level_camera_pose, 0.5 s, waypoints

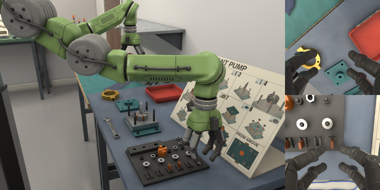R 169 429 585, 2 100 -6, 94 0 35, 22, tips 18 -19 146, 18 19 147, -18 19 147, -18 -19 146. L -59 311 1188, 0 100 0, 95 0 -32, 55, tips 19 35 146, 18 -36 146, -18 -35 147, -18 35 146. Base. Camera 481, 0 38 93, 100 1 0
R542607396502600494594500535022t500500500i500500500m500500500r500500500 L485578547500600500595500468055t500500500i500500500m500500500r500500500 B500500500

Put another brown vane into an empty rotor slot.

R542611397503600494594500535010t500507500i500493500m500492500r500506500 Li500499500
